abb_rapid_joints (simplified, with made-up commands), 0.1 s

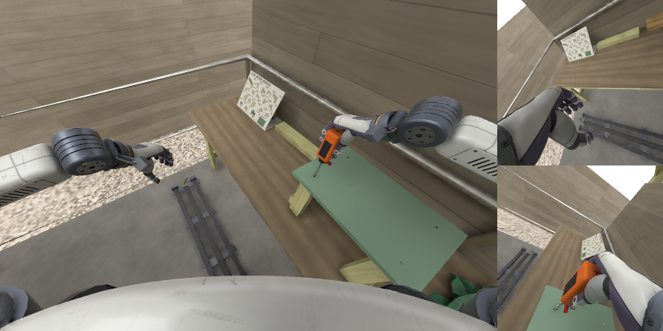R joints 67 79 -63 127 74 -50 32, 486 -242 482, 11 19 -98, 91 38 18, 38, tips 8 12 127, 20 64 127, -2 65 132, -10 41 57, -22 41 52. L joints 62 82 -67 135 59 -61 44, 436 275 417, 0 0 -100, -96 27 0, 54, tips 15 -13 125, 21 -81 126, 4 -82 125, -13 -81 122, -27 -84 109. Torso joints 901. Base. Head 0 52. Camera 121 2 846, 62 0 -79, 0 -100 0
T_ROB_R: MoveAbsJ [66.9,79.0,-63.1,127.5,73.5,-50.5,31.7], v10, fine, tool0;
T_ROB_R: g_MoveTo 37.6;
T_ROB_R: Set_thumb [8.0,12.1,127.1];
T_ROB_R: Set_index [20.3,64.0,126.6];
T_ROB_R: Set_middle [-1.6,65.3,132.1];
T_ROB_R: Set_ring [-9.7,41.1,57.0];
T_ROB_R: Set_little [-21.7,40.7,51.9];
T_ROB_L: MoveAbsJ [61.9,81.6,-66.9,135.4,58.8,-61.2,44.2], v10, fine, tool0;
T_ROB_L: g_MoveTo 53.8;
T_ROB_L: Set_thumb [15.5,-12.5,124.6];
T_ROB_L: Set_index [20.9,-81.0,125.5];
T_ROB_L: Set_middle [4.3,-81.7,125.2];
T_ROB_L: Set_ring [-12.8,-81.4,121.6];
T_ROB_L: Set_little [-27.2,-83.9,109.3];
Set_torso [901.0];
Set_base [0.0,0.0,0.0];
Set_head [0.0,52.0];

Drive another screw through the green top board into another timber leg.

T_ROB_R: MoveAbsJ [65.4,78.8,-64.3,127.0,71.4,-49.2,33.0], v80, fine, tool0;
T_ROB_R: g_MoveTo 22.5;
T_ROB_R: Set_thumb [13.1,37.3,126.6];
T_ROB_R: Set_index [19.9,47.7,122.3];
T_ROB_R: Set_middle [2.0,49.8,126.6];
T_ROB_R: Set_ring [-10.6,41.3,57.5];
T_ROB_R: Set_little [-21.4,40.7,51.8];
T_ROB_L: MoveAbsJ [62.1,80.8,-66.9,134.9,58.9,-61.7,44.1], v40, fine, tool0;
T_ROB_L: g_MoveTo 53.6;
T_ROB_L: Set_thumb [16.1,-12.4,124.7];
T_ROB_L: Set_index [21.7,-80.5,125.6];
T_ROB_L: Set_ring [-12.8,-81.3,121.6];
T_ROB_L: Set_little [-27.3,-83.8,109.4];
Set_torso [900.2];
Set_base [0.1,0.1,0.0];
Set_head [-0.2,52.0];
